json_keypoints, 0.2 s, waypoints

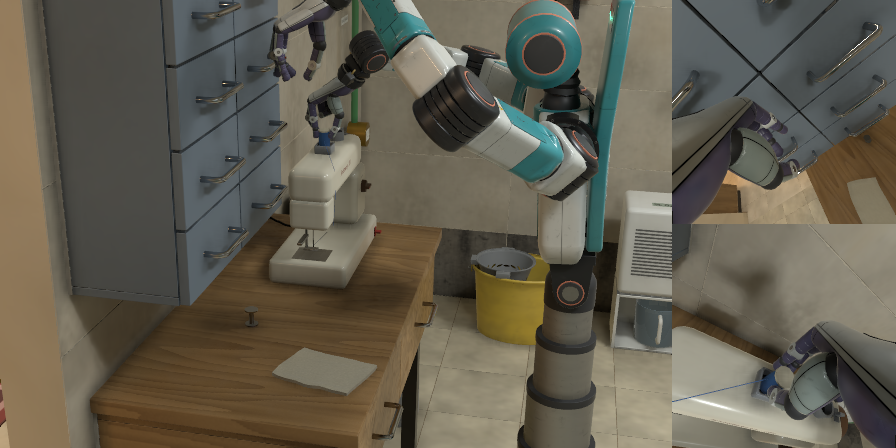R 577 -247 318, 0 0 -100, 97 -23 0, 20, tips 15 29 122, 24 63 123, 7 65 122, -8 29 65, -17 31 57. L 483 278 570, 0 0 -100, -100 0 0, 25, tips 15 -33 123, 21 -88 123, 4 -58 117, -13 -62 121, -29 -63 107. Camera 34 1845 905, 22 -91 -35, -97 -24 0
{"right": {"points": [576.6, -246.7, 438.5, 557.2, -242.5, 318.5, 596.3, -251.6, 318.5], "thumb": [15.0, 28.8, 121.8], "index": [23.6, 62.9, 122.9], "middle": [6.6, 65.0, 122.4], "ring": [-7.7, 28.5, 64.7], "little": [-16.9, 30.9, 56.8]}, "left": {"points": [483.3, 278.4, 689.7, 460.7, 278.3, 569.8, 505.7, 278.3, 569.7], "thumb": [14.5, -32.8, 123.0], "index": [21.2, -87.7, 123.0], "middle": [4.4, -57.7, 117.1], "ring": [-13.3, -62.3, 121.2], "little": [-29.1, -62.6, 107.2]}}

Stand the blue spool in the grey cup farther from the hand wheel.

{"right": {"points": [576.6, -246.8, 438.5, 564.3, -244.2, 318.5, 589.2, -250.0, 318.5], "thumb": [15.5, 36.8, 119.8], "index": [23.1, 59.4, 122.4], "middle": [6.1, 61.5, 121.9], "ring": [-7.9, 28.8, 63.5], "little": [-16.5, 30.9, 57.4]}, "left": {"points": [483.3, 278.5, 689.7, 464.2, 278.3, 569.7, 502.2, 278.3, 569.7], "thumb": [15.4, -35.0, 122.0], "index": [21.2, -87.9, 123.1], "middle": [5.0, -46.7, 110.5], "ring": [-11.8, -49.2, 116.7], "little": [-25.1, -52.7, 104.7]}}
